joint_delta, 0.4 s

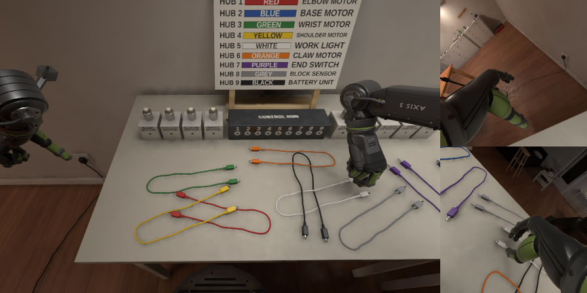R joints 98 51 -121 87 -74 102 16, 392 -377 49, 0 -3 -100, -96 -28 1, 22, tips 15 28 125, 24 65 125, 6 65 126, -10 40 66, -21 39 60. L joints 126 70 -133 121 -111 103 -44, 382 426 147, 3 0 -100, -1 -100 0, 96, tips 15 12 123, 23 -106 124, 6 -106 125, -10 -40 66, -21 -39 60. Torso joints 388. Base. Head 0 52. Camera 97 0 550, 62 0 -79, 0 -100 0

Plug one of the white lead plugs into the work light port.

R488500499492493487497499t500500500i500500500m500500500r500500500l500500500 Lt500500500i500500500r500500500l500500500
